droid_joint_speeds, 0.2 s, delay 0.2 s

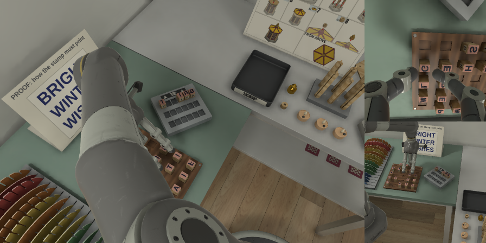R joints -52 64 -56 80 30 81 117, 655 202 58, -6 -3 -100, -88 -47 7, 25, tips 0 -25 176, 30 125 157, 0 23 178, -30 125 157. Torso joints 755. Camera 310 263 749, 40 -28 -87, -51 -86 5

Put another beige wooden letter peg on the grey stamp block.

[0.00, 0.06, 0.04, 0.04, 0.09, -0.10, 0.00, 0.83, 0.000, 0.000, 0.000, 0.000, 0.000, 0.000, 0.000, 0.000, 0.000, 0.000, 0.000, 0.000, 0.000]
